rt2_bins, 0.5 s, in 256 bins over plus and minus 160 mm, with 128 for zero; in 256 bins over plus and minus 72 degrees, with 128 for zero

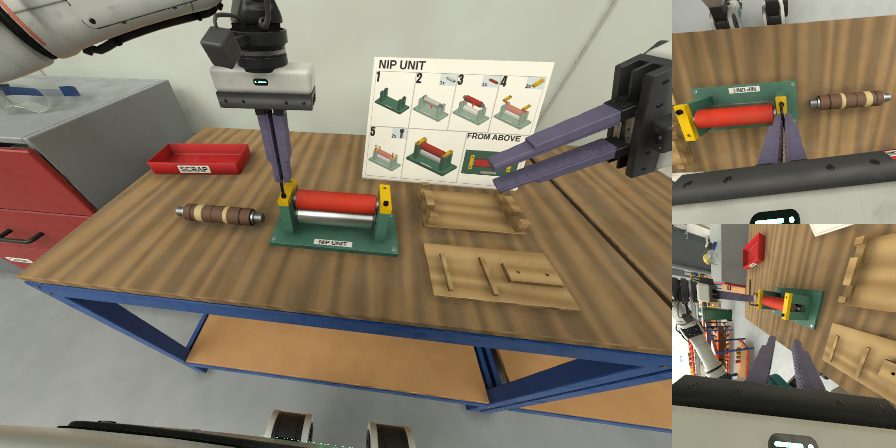R 440 -196 203, 0 82 -57, 0 -57 -82, 30. L 493 141 146, 0 1 -100, -5 100 1, 5. Base. Head 6 46. Camera 150 9 376, 70 7 -72, 10 -100 0

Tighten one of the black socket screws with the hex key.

0 128 128 128 128 128 128 196 125 121 128 129 128 101 255 128 128 128 128 128
